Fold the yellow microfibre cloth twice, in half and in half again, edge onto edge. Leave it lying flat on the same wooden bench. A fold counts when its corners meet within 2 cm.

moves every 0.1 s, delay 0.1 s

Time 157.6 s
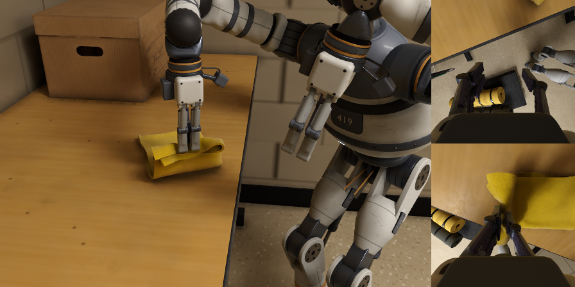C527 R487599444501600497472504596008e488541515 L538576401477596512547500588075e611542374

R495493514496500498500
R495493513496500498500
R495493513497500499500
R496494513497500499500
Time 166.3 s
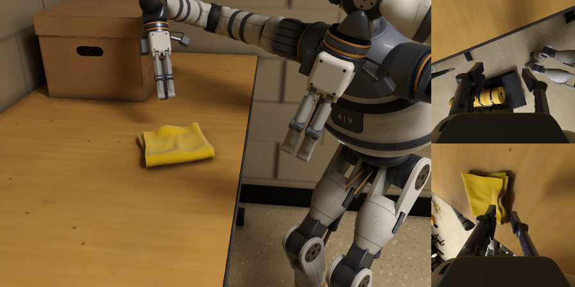C527 R470595505511592461475540588028e501564579 L538577401477597512547500588075e611542374

R501485496507499502500
R501485496506499502500
R501486496505500502500
R501488496505500501500e491495488
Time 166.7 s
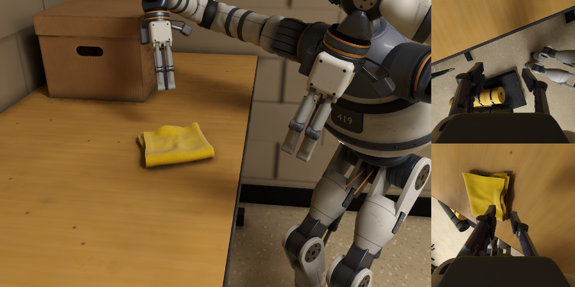C527 R470589504509595470473531591028e497560574 L538577401477597512547500588075e611542374

R501490495504500501500
R502492495503500501500
R502493496503500501500
hold
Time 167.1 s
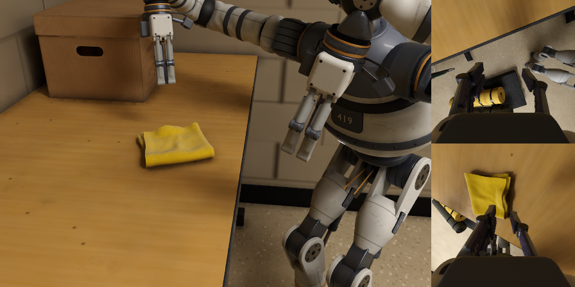C527 R471585502507596474473527593028e495559571 L538577401477597512547500588075e611542374

hold
L500500500
R500500500
hold
R501502498501500500500
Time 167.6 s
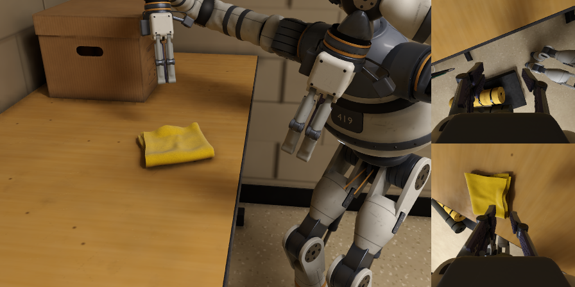C527 R471585501507597476473526593028e494558570 L538577401477597512547500588075e611542374

R503504497
R504505497502500500500
R505506497502500501500
R505507495502500501500
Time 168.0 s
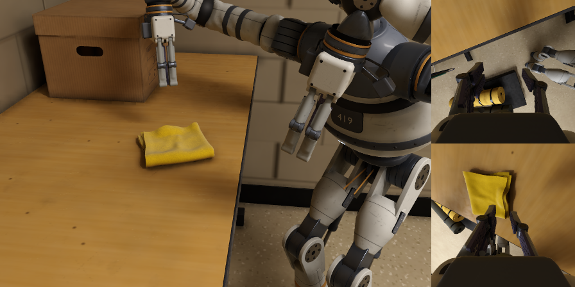C527 R472586500507597478473523593028e494558569 L538577401477597512547500588075e611542374

R506508494502500501500
R507508494503500501500
R507509495503500501500
R506511494503500501500
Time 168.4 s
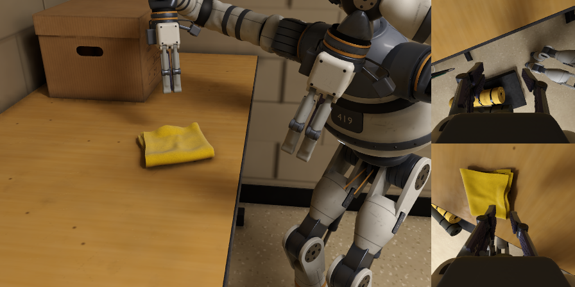C527 R475590498505598482472519594028e493558568 L538577401477597512547500588075e611542374

R506512494503500501500
R507513493504500501500
R507513493504500501500
R506514493504500501500
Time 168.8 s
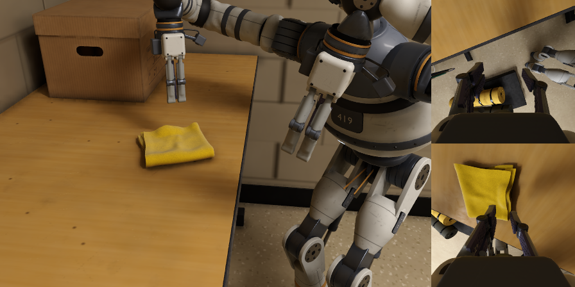C527 R478596495503599488472513595028e491557565 L538577401477597512547500588075e611542374

R505514493504500501500
R505515493504500501500
R504515494504500501500
R504515494503500501500
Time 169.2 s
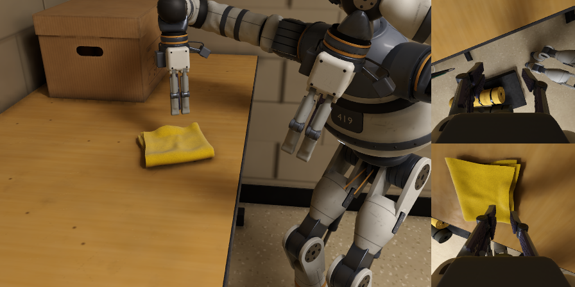C527 R480602492502600494472506596028e489557561 L538577401477597512547500588075e611542374

R504517494503500501500
R503517494503500501500
R501516494503500501500
R499516495502500501500
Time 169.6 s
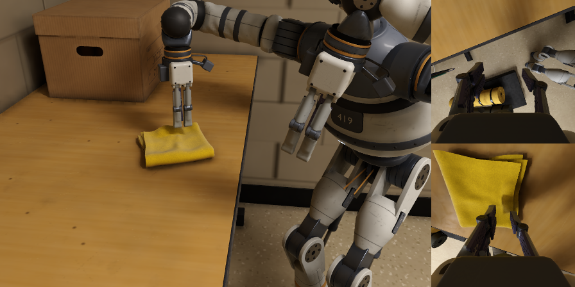C527 R481609489501600499472501596028e487558557 L538577401477597512547500588075e611542374

R497515496502500501500
R493512497
R488507496
R486504496e498504496
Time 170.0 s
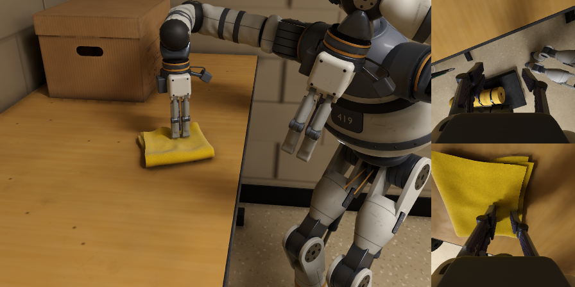C527 R478614488500600501472499596028e486559554 L538577401477597512547500588075e611542374

R487502497
R488500497
R489499497
R492500497
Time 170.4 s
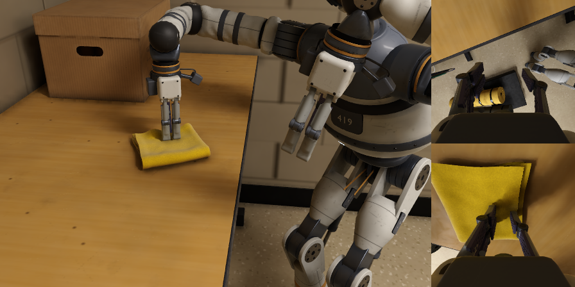C527 R473615487500600501472499596028e485560552 L538576401477596512547500588075e611542374

R493500497
hold
hold
hold
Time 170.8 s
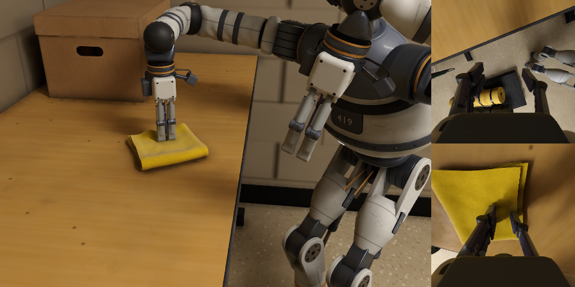C527 R471615486500600501472499596028e485559552 L538577401477597512547500588075e611542374

R500497500
R499494500
R499490500
R500488500
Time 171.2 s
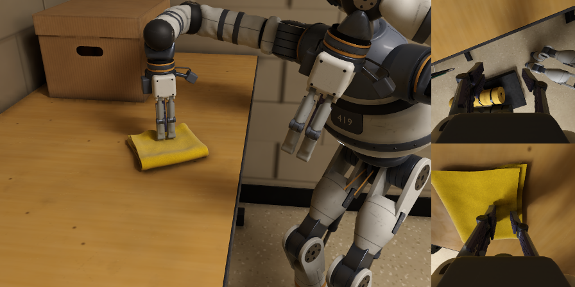C527 R471612486500600501472499596028e485559552 L538577401477597512547500588075e611542374

R499486500
R498487500
R497490500
R497492501
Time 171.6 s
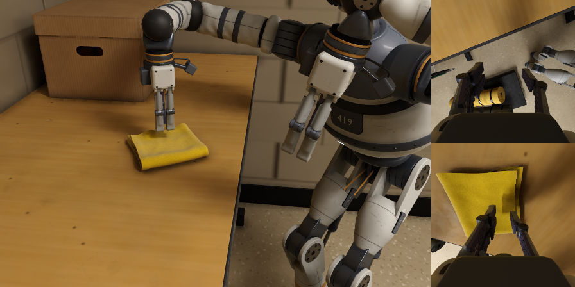C527 R470607486500600501472499596028e485556551 L538577401477597512547500588075e611542374

hold
hold
hold
R499495501499500500540
R499490502498500499540
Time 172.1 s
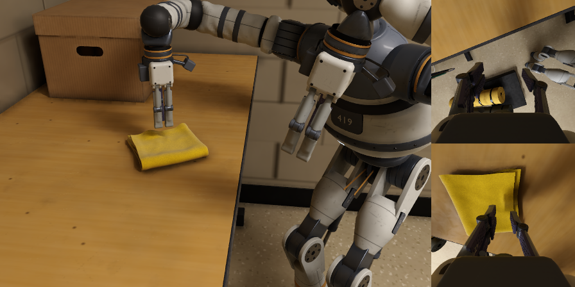C527 R470606486500600501472499596028e486556551 L538577401477597512547500588075e611542374

R498486504497500499540
R498484506497500499540e502501507
R497482508497500499540
R497482510496500499540
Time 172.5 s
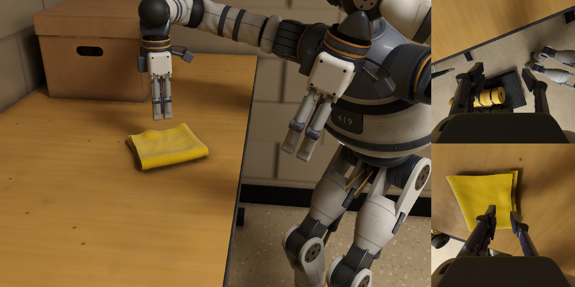C527 R469599488501600496472504596042e487556555 L538576401477596512547500588075e611542374

R498482511495500498527
R498483512494500498500
R497485514494500498500
R496486515494500498500
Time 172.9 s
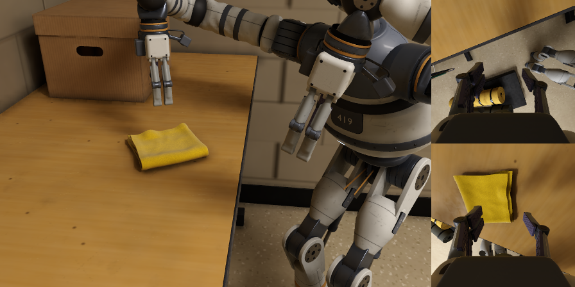C527 R468592493503599488472512595080e489556561 L538577401477596512547500588075e611542374

R496487516494500498500
R496489516494500498500
R496491516495500498500
R496493515496500498500
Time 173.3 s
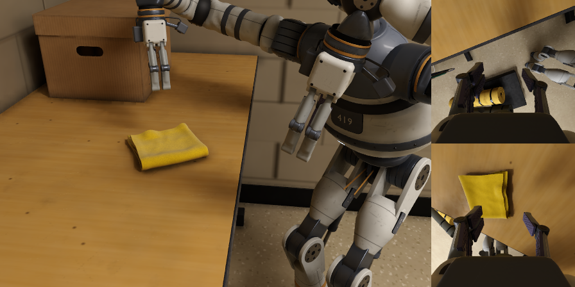C527 R467587499506598480473521594080e492557566 L538577401477596512547500588075e611542374

R497495512497500499500
R498497510497500499500
R498498505
hold
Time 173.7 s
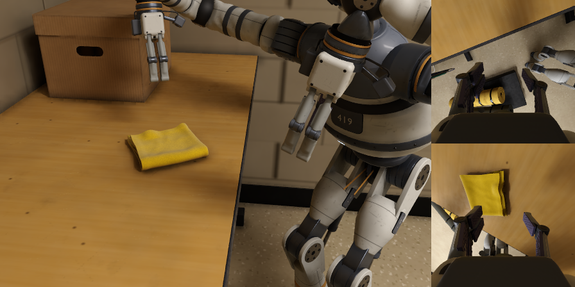C527 R465585505508596474473527592080e495558571 L538577401477596512547500588075e611542374

R500500500
hold
hold
hold
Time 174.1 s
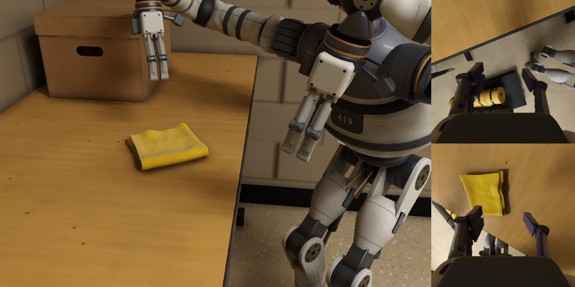C527 R465585505508596474473527592080e495558571 L538577401477597512547500588075e611542374

hold
hold
hold
hold
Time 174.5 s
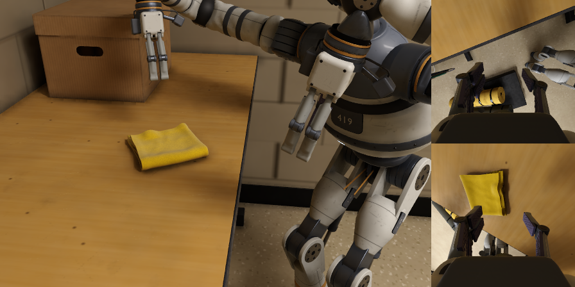C527 R465585505508596474473527592080e495558570 L538577401477597512547500588075e611542374

hold
hold
hold
hold
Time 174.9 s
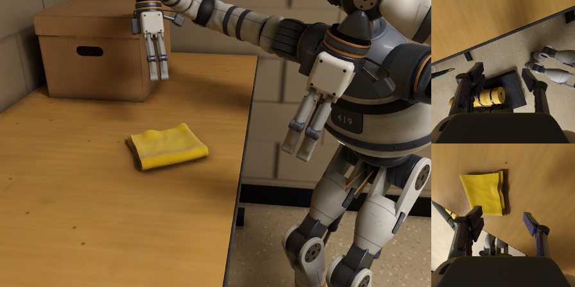C527 R465585505508596474473527592080e495558570 L538577401477597512547500588075e611542374

done
